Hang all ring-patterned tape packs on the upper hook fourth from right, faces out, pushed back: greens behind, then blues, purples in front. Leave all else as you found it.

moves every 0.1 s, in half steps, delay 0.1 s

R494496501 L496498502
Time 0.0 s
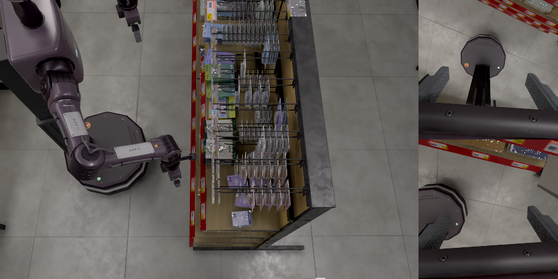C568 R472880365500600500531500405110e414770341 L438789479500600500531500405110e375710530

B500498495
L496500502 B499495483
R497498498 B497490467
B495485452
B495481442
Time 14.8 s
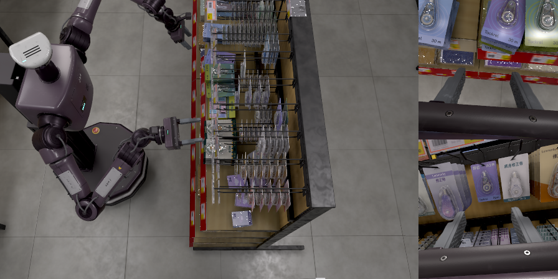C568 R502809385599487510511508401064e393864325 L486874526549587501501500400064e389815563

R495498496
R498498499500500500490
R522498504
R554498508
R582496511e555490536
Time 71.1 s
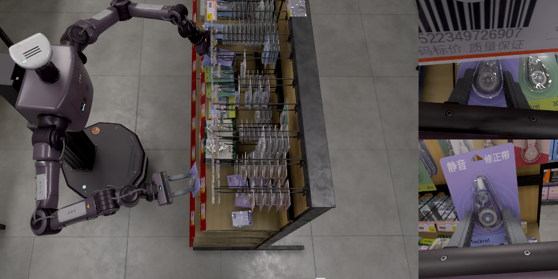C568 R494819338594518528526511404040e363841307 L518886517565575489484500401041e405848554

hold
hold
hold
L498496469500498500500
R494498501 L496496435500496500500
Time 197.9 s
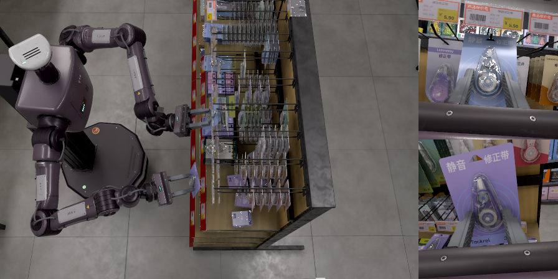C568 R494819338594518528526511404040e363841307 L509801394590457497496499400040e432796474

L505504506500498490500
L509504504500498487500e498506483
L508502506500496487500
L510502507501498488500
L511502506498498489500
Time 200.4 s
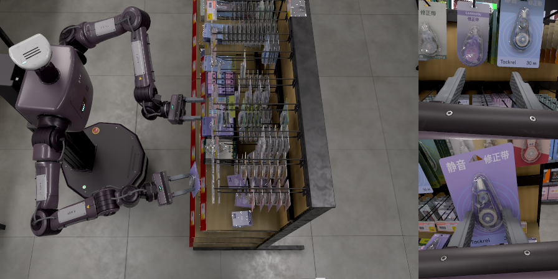C568 R494819338594518528526511404040e363841307 L502824415596475485486505401064e434796500

L485534561505512534500
L482534561507512535500
L481536563507510535500
L481540566507510535500
L485544574505508536500
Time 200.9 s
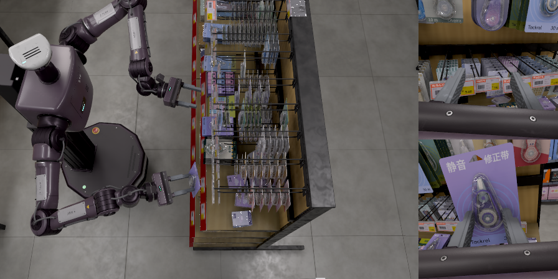C568 R494819338594518528526511404040e363841307 L497835432596508474474504404064e428800527

L488546580505506536500
L488548586507504535500
L489550592507502535500e442516571
L490552594505500534500
L491554596506496529500
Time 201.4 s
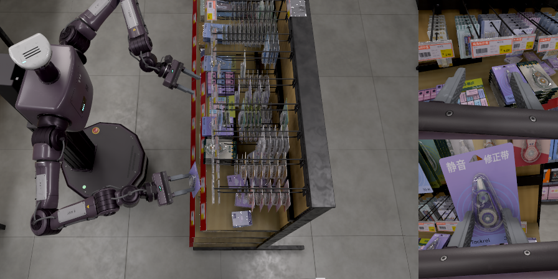C568 R494819338594518528526511404040e363841307 L495849456587541473470500405064e413806548

L497556598505494526500
L503554600505492524500e454526538
L506552599505490521500e461520529
L506548596506490519500e465520524
L503544600506490519500e467520521
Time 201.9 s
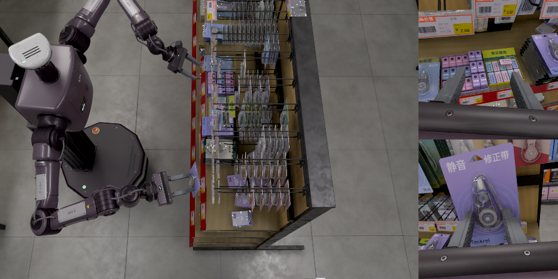C568 R494819338594518528526511404040e363841307 L496865485577562482478499402064e400814558

L504538602504490518500e466520519
L503534604504490515500e464520518
L501530606504490515500e465522517
L500526607502492514500e468516513
L501524606502492514500
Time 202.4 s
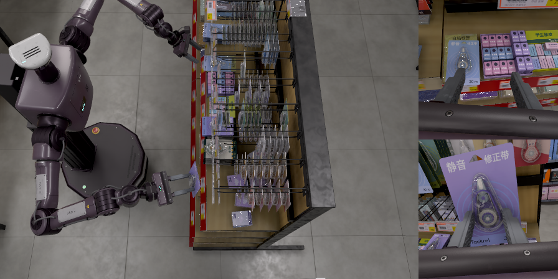C568 R494818338594518528526511404040e363841307 L497874514568573490487499401064e389820564

L501520606502492511500
L503520604502494511500
L503516607502494511500
L505514608503494510500
L501514606503494510500
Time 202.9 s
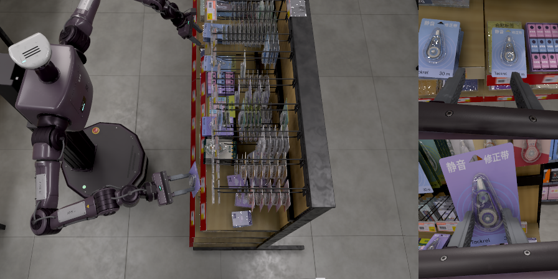C568 R494818338594518528526511404040e363841307 L499879541561579494492499400064e384823565

L505514601500494510500
L524522592500494510500
L542530578501494508500e557476480
L549530549
L547520520
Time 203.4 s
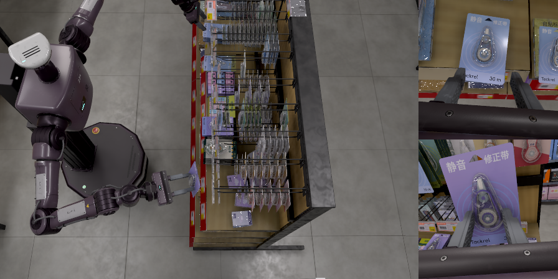C568 R494819339594518528526511404040e363841307 L508886564554584497496499400064e394820562

L526512502
hold
hold
L497498500
L501502498
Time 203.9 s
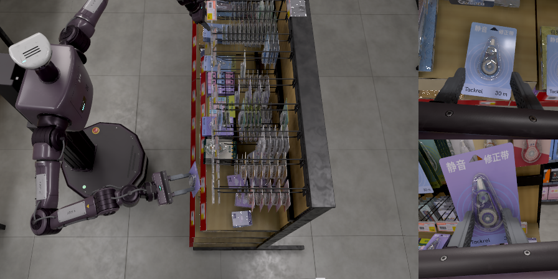C568 R494818339594518528526511404040e363841307 L510887564555584498497499400064e398819560

L512518497502500501500
L522532497
L522534497
L518528499
L513522500
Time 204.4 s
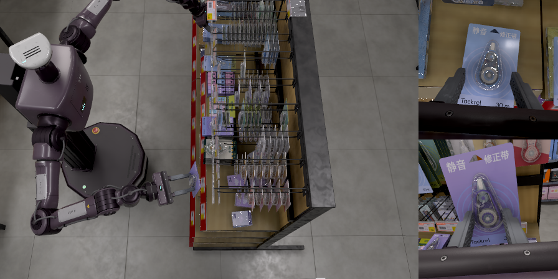C568 R494819338594518528526511404040e363841307 L516895563554584498497500400064e404820557

L510518500
hold
hold
L498498499
L498498499500500500469
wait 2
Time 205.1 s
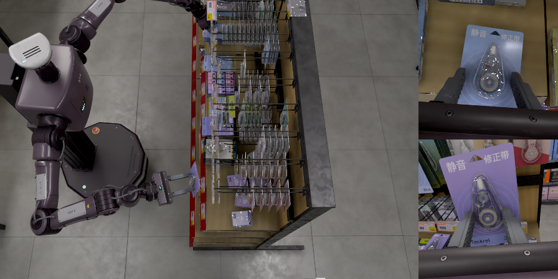C568 R494818339594518528526511404040e363841307 L518898563554584498497500400064e407821556

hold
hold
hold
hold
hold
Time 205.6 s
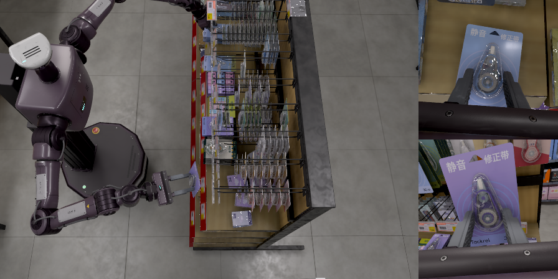C568 R494818338594518528526511404040e363841307 L518898563554584498497500400041e407821556

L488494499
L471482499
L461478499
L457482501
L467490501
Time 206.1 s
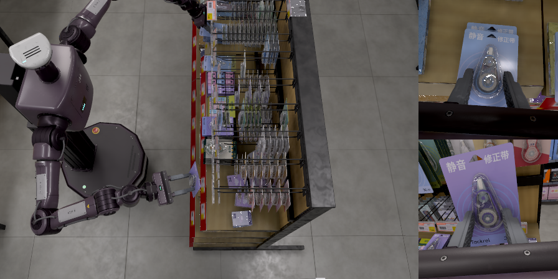C568 R494818339594518528526511404040e363841307 L511894563554584498497500400041e399821560

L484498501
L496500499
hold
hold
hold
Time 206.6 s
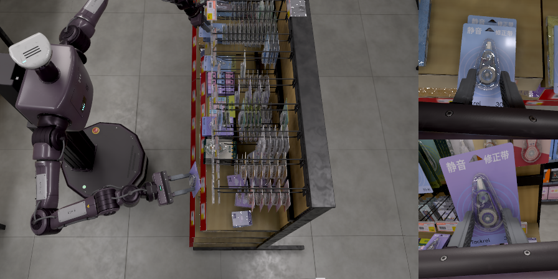C568 R494818338594518528526511404040e363841307 L509894563554584498497500400033e397822561

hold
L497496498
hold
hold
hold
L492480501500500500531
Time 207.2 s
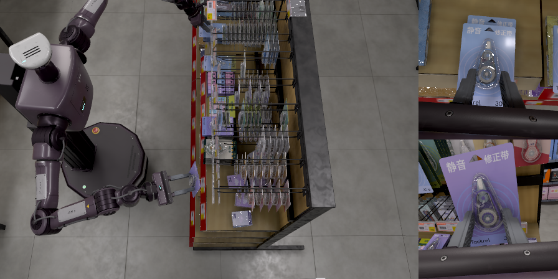C568 R494818338594518528526511404040e363841307 L509894563554584498497500400033e397822561

L483464502e490488503
L480458503
L482462504498500499500
L488478503
L494492501
